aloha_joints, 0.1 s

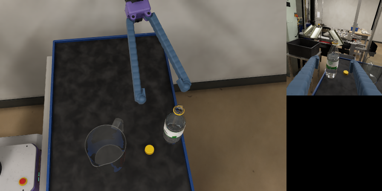R joints -19 72 62 -69 80 -46, 953 -80 1107, 19 -91 -36, -98 -20 1, 122. Torso joints 380. Camera 820 -535 1897, 8 49 -87, 99 -12 2
[-0.334, 1.263, 1.085, -1.213, 1.403, -0.805, 0.64, 0.380]

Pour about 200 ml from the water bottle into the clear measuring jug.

[-0.340, 1.325, 1.121, -1.330, 1.404, -0.709, 0.66, 0.380]
